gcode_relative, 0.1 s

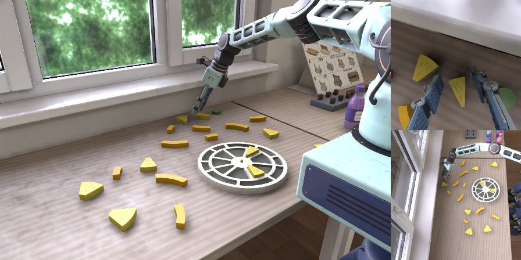R 780 -146 43, 35 23 -91, 55 -84 0, 52. Base. Camera -126 521 466, 74 -53 -42, -58 -81 0

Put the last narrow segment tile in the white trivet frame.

G91 G1 X1.0 Y0.7 Z-2.2
